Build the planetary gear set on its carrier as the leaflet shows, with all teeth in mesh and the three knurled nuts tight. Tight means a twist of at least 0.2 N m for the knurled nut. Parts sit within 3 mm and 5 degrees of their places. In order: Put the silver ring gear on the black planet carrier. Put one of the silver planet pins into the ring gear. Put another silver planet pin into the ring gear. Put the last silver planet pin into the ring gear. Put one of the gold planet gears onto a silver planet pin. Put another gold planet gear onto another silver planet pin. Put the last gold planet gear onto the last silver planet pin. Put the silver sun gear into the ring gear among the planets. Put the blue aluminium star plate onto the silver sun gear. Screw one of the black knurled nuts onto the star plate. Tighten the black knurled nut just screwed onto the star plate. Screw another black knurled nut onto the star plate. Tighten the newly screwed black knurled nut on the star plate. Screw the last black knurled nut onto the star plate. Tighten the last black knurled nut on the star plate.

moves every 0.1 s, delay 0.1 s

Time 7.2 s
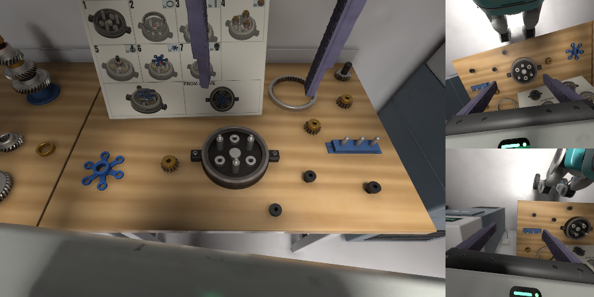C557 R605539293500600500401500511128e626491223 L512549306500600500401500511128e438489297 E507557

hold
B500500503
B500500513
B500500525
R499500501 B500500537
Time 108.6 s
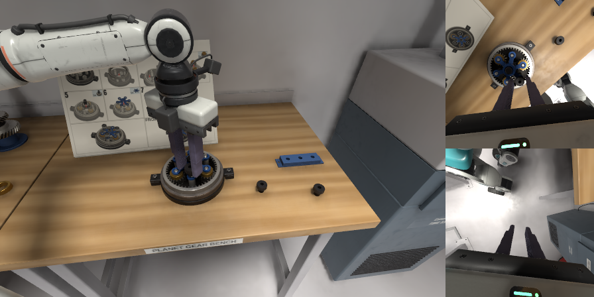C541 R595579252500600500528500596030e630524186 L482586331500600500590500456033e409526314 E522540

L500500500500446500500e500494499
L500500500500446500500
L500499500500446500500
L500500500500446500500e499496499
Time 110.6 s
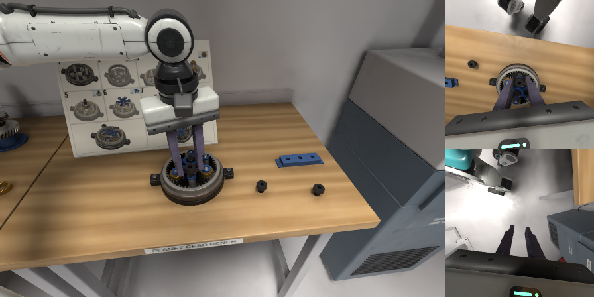C541 R595579252500600500528500596030e630524186 L482586331500600500413500450033e409517311 E522540

L501500500500446499500
L500500500500447500500e500494498
L499500500500451500467
L500500500500469500500
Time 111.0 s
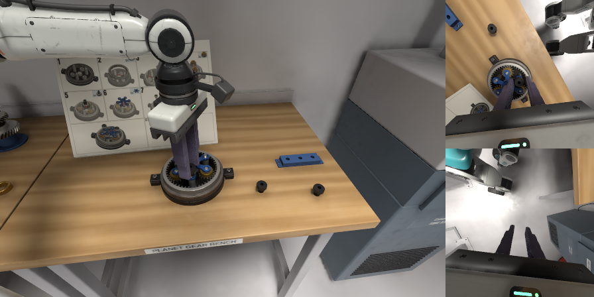C541 R595579252500600500528500596030e630524186 L482586331500600500476500403033e410514311 E522540

L500500500500493500500
L500500499500522500500
L500500499500544500500e499504501
L500500499500552500500
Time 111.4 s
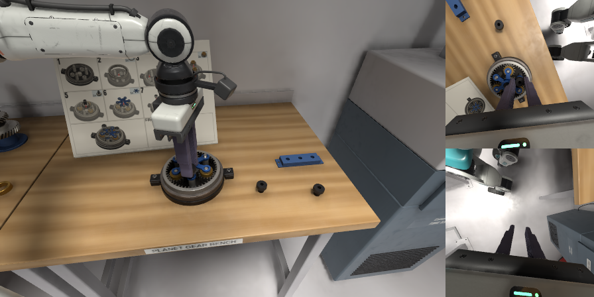C541 R595579252500600500528500596030e630524186 L482586332500600500471500404025e409514311 E522540

L500500498500554500500
L500500498500555500500e500505501
L500500498500555501500
L500500498500555501500
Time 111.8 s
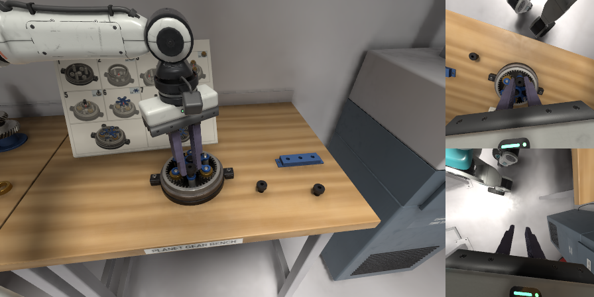C541 R595578252500600500528500596030e630524186 L482586332501600500410501455025e409516311 E522540

L500500498499555501500e500504502
L499500498499555501500
L499500498499554501500
L499500498499554501500e500503501
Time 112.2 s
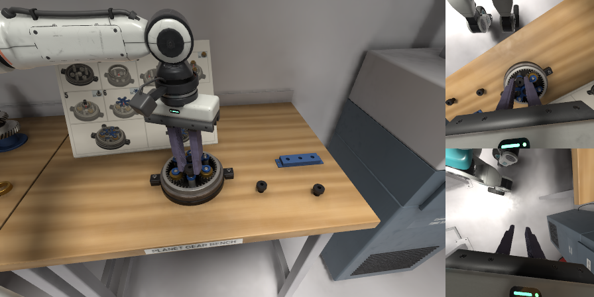C541 R595579252500600500528500596030e630524186 L482586332501600500406501535025e409518312 E522540

L499500498500555501500
L499500498500555501500
L499500498500555501500
L499500498500555501500e501502501
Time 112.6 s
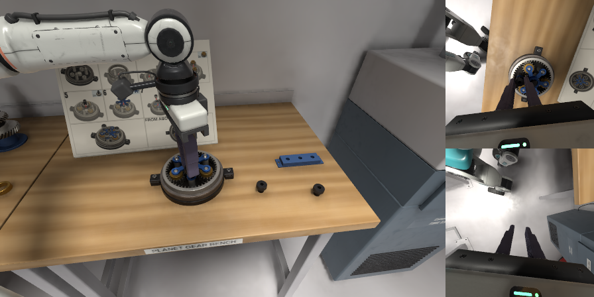C541 R595579252500600500528500596030e630524186 L482586332501600500462500593025e409520312 E522540

L499500499500555501500
L499500499500555501500
L499500499501554501500e501503501
L499500499501554501500
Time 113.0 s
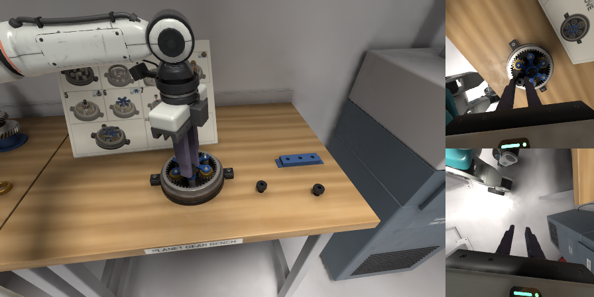C541 R595579252500600500528500596030e630524186 L482586332500600500542500591025e409522313 E522540

L499500499500555501500
L499500499500555500500e499503500
L499500499500555500500
L499500499500554501500
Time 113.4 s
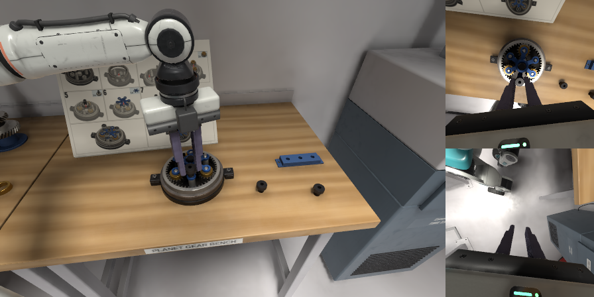C541 R595579252500600500528500596030e630524186 L482586331500600500595500530025e409524313 E522540

L499500499500554500500e500502500
L499500499500554500500
L500500499500554501500
L500500499500554501500
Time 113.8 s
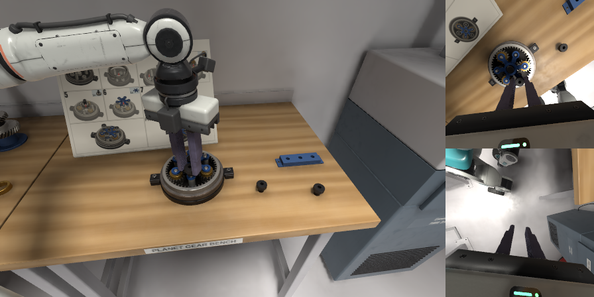C541 R595578252500600500528500596030e630524186 L482586331501600501587500451025e409525313 E522540

L500500499500550501500e502500501
L500500499500531501500
L500500499500511500500
hold
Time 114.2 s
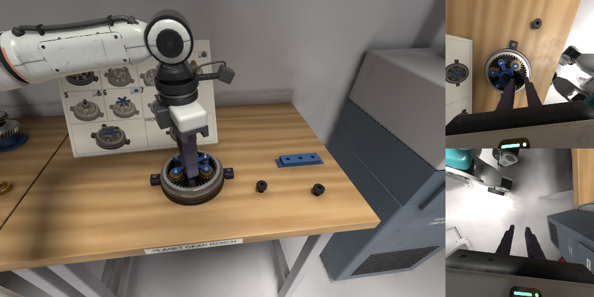C541 R595579252500600500528500596030e630524186 L482586332500600500546500411025e409526314 E522540

hold
L500500499500500500510
L500500499500496500508
L500500499500477500500
L500500499500456500500
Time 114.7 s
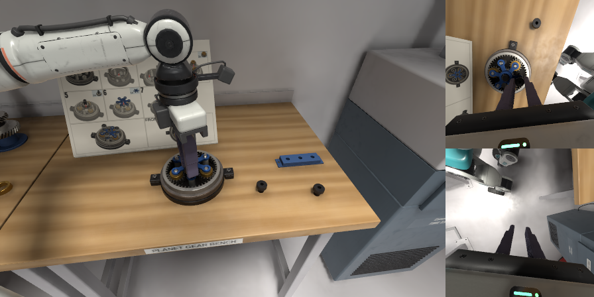C541 R595579252500600500528500596030e630524186 L482586332501600500547500412025e409526314 E522540

L500500499500447500500e502496500
L500500500500446500500
L500500501500446500500
L500500500500446500500e500495499
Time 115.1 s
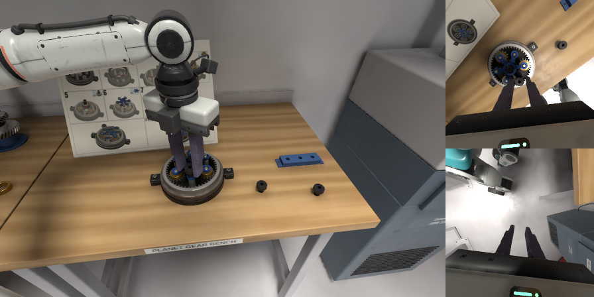C541 R595579252500600500528500596030e630524186 L482586331500600501594500465033e409525314 E522540

L500500500500446500500
L500499500500446499500
L500500500500446499500e500496499
L500500500500447500500
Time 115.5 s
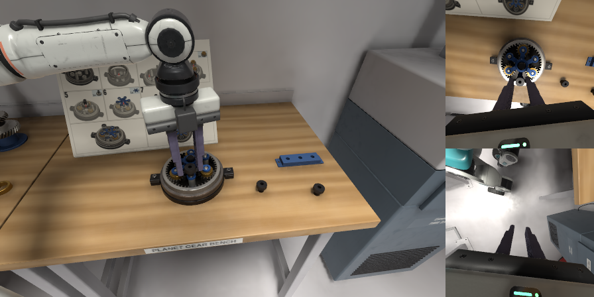C541 R595578252500600500528500596030e630524187 L482586331500600500589500546033e409524313 E522540

L500500500500447500500
L500500500500446500500e500495499
L500500500500446500500
L500500500500446500500
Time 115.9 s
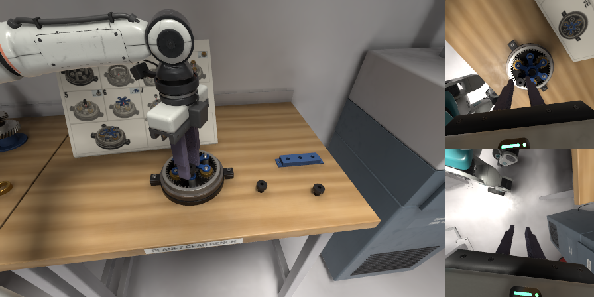C541 R595579252500600500528500596030e630524186 L482586331500600500527500596033e409522313 E522540

L500500500500446500500e500495499
L500500500500446499500
L500500500500446499500
L500500500499446500500e501495499
